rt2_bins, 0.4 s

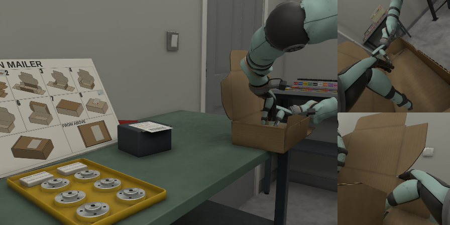R 571 -100 34, 34 76 -55, 80 7 59, 80, tips 26 -9 103, 18 79 106, 3 90 105. L 487 41 72, 0 -2 -100, -14 99 -2, 81, tips 13 9 104, 18 -87 105, 4 -87 106. Base. Camera 68 985 276, 65 -74 -18, -75 -66 0

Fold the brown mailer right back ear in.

0 128 128 128 128 128 128 0 128 127 127 128 129 128 128 128 128 127 128 86 128 128 129 0 128 128 128 128 127 128 128 128 128 128 128 128
